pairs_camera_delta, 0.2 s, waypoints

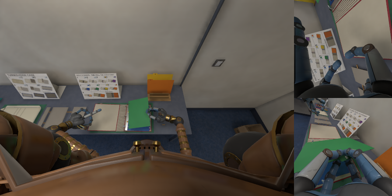R 9 126 922, -88 -23 41, 47 -41 78, 0, tips 0 -9 178, 10 0 178, 0 11 178, -10 1 178. L -507 151 886, 29 -22 93, 44 90 7, 24, tips 0 22 162, 143 0 160, 0 -22 163, -146 0 158. Base. Head 0 60. Camera 1011, 0 -50 -87

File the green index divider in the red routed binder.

R: position x=-3 y=+23 z=+30 rotation rx=-5.1 ry=+0.8 rz=+4.2 grip=-1 thumb thumb_x=+1 thumb_y=+27 thumb_z=-20 index index_x=-36 index_y=-2 index_z=-30 middle middle_x=+2 middle_y=-38 middle_z=-31 ring ring_x=+39 ring_y=-1 ring_z=-31 | L: position x=+0 y=+0 z=+0 grip=+1 index index_x=+3 index_y=+0 index_z=-3 middle middle_x=+0 middle_y=+0 middle_z=-1 ring ring_x=+0 ring_y=+0 ring_z=+0 | base forward=+0 left=+0 turn_left=+0.0
